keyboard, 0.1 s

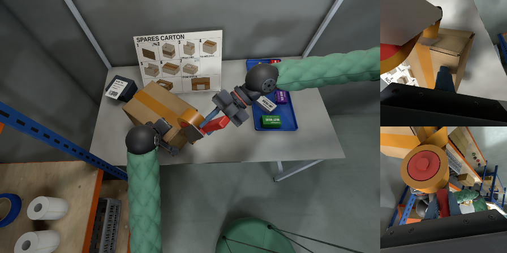R 21 521 250, -73 53 -43, 67 48 -57, 22. L -143 637 300, 7 84 54, -73 41 -54, 0. Base. Camera 845, -5 90 44, 100 6 0

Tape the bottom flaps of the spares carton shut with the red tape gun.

R> d2 s1 x21
